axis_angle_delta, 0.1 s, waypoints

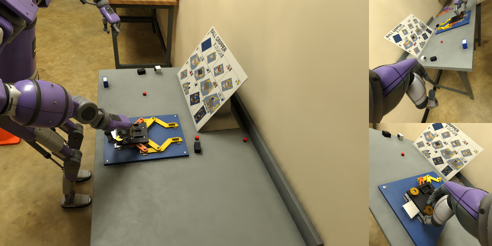R 343 -361 892, 0 0 -100, 92 39 0, 30, tips 15 24 124, 24 69 125, 6 69 125, -10 41 65. L 326 311 957, -1 0 -100, -70 72 1, 17, tips 17 -25 107, 17 -69 108, 6 -44 74, -10 -40 66. Base. Camera 384 -973 1575, 22 68 -70, 97 -21 10

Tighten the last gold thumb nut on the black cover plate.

right position: -0.1 -0.1 0.0; rotation: 0.00 0.00 1.00 17.8; gripper: 3.1; thumb: 0.0 0.0 0.0; index: 0.0 0.0 0.0; middle: 0.0 0.0 0.0; ring: 0.0 0.0 0.1
left position: 0.1 0.0 0.0; rotation: -0.12 0.08 -0.99 0.3; gripper: 1.7; thumb: 0.0 0.0 0.0; index: 0.1 -0.1 0.0; middle: 0.0 0.0 0.0; ring: 0.0 0.0 -0.1
base: 0.0 0.0 0.0
